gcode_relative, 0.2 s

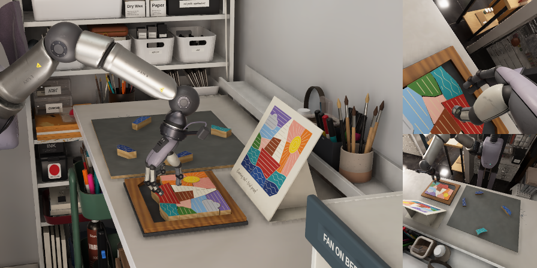R 450 -404 75, 28 4 -96, -95 -11 -28, 34, tips 13 16 104, 20 63 105, 6 63 105, -8 34 55. Base. Camera 139 -1770 675, 26 91 -32, 96 -27 0

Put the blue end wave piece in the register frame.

G91 G1 X13.5 Y40.7 Z1.0 A-3.6 B2.0 C13.9 S34.6
M100 (thumb) 0.1 -1.0 -0.3
M100 (index) 0.0 1.8 0.5
M100 (middle) 0.0 1.8 0.5
